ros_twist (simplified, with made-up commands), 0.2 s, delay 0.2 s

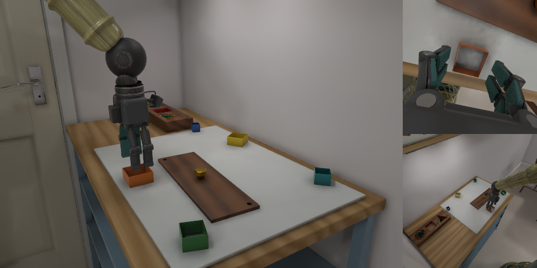R 466 -533 73, 0 -1 -100, -53 -85 0, 75. Base. Camera -42 -1012 358, 82 48 -32, 50 -87 -2

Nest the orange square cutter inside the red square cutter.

twist: {linear: {x: 0.003, y: 0.003, z: -0.069}, angular: {x: 0.00, y: 0.00, z: 0.00}}
gripper: {position: 0.075}
cmd_vel: {linear: {x: 0.000, y: 0.000}, angular: {z: 0.00}}
